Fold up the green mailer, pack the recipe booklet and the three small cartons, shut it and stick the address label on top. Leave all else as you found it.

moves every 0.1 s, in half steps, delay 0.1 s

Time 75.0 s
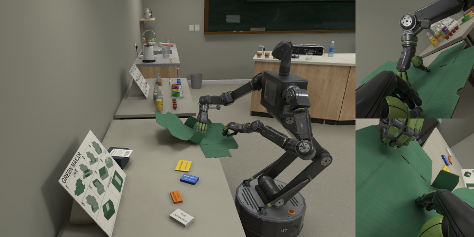C522 R538699676477597497502497400096t515483620i521606624m504606625r488607622l473603603e594668756 L581694654457584533568554450000t516457622i521446624m504443624r487441622l472439609e666677568

Rt500499500 L577544524499512503500
Rt500501500 L563564521i500499500
Rt500501500i500498501 L540582514
Rt501500500 L518594510
Rt500499500 L497596507
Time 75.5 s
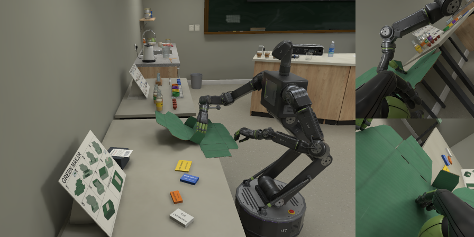C522 R538699676477597497502497400096t514484620i521607624m504606625r488607622l473603603e594668756 L600709659458583537562556445008t515464625i521442626m504441625r487441622l472438609e684678571

Rt500499500 L481586503
L466558498
Ri500498500 L456528495
L466498496
L487476499503500501500
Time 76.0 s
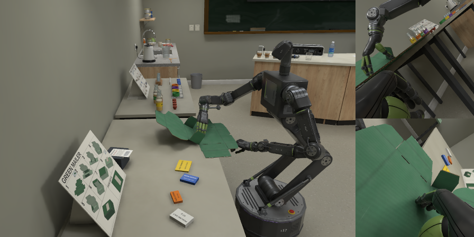C522 R538699676477597497502497400096t514484620i521606624m504606625r488607622l473603603e594668756 L593728659458583537562556445008t515465625i521442625m504441625r487441622l472439609e680684576

L506460501
Ri500495502 L516452502501500502500
L513446501
Rt501500500i500492502 L504444502501500502500
Ri501492502 L492444503502500503500
